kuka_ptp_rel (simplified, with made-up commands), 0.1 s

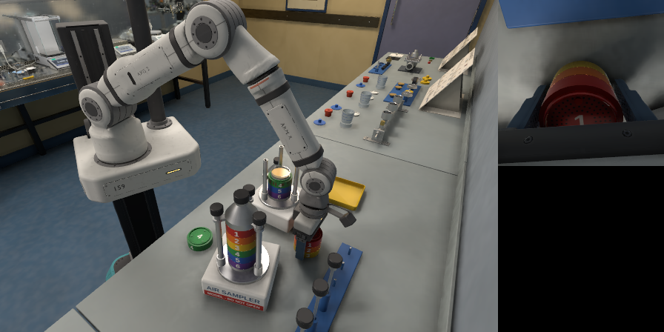R joints -36 55 92 0 34 12, 530 347 15, 0 0 -100, 42 -91 0, 79. Torso joints 556. Base. Camera 896 -47 613, -72 42 -56, 51 86 0

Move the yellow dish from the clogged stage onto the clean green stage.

PTP_REL {A1 0.01, A2 -0.07, A3 -0.12, A4 0.00, A5 0.21, A6 -0.01}
GRIP(84.7)
